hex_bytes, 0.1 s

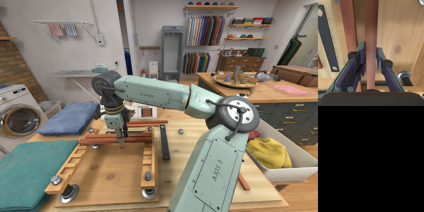R -157 360 317, 0 100 0, 4 0 -100, 19. Base. Camera 509, 0 52 85, 100 0 0

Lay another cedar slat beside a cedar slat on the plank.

7FF800814800800800FF7800800800
